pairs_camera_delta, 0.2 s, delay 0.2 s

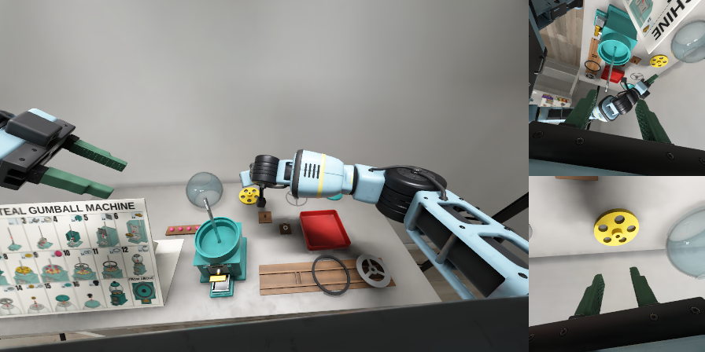R -42 14 665, -22 13 97, -94 23 -25, 40. L -264 1 302, 65 44 62, -25 -65 72, 59. Base. Camera 575, 0 -74 -67

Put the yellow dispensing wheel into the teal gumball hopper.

R: position x=-13 y=+33 z=+40 rotation rx=+0.1 ry=-0.1 rz=+0.1 | L: rotation rx=+0.0 ry=-0.1 rz=+0.0 | base forward=+0 left=+0 turn_left=+0.0
